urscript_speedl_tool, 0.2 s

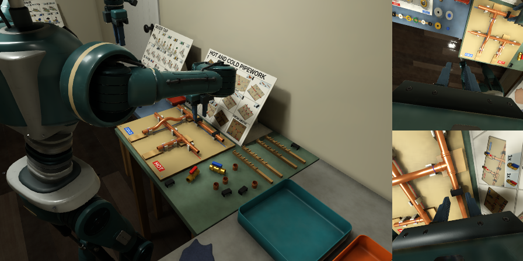R 19 614 984, 0 100 1, 84 0 54, 37. L -296 320 1059, 0 100 0, 57 0 -82, 30. Base. Camera 683, 0 58 82, 100 -1 0

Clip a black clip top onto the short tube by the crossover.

speedl(in_tool([-0.101, -0.003, -0.044, -0.05, 0.13, 0.46]), a=5) # right
rq_move(169) # right
speedl(in_tool([0.000, 0.000, 0.000, 0.00, 0.00, 0.00]), a=5) # left
rq_move(185) # left
set_base([0.000, 0.000, 0.00])
